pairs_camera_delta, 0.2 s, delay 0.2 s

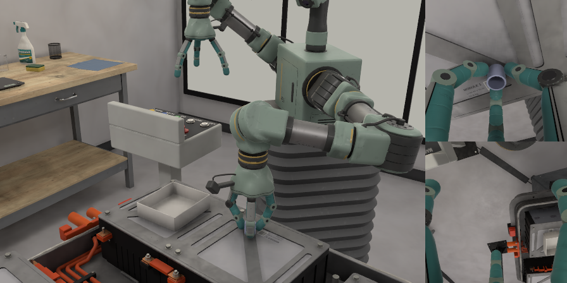R -37 -218 1395, 0 93 38, 16 37 -91, 142, tips 0 -82 147, 71 41 147, -71 41 147. L 82 183 1007, 0 93 38, -81 -22 54, 24, tips 0 21 146, 17 -10 146, -16 -10 146. Camera 681, 0 -93 -38

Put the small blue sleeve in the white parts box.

R: position x=+0 y=+0 z=+0 rotation rx=-0.1 ry=+0.0 rz=+0.0 | L: position x=+0 y=+0 z=+0 grip=-18 thumb thumb_x=+0 thumb_y=-2 thumb_z=+1 index index_x=-5 index_y=+3 index_z=+1 middle middle_x=+1 middle_y=+0 middle_z=+1
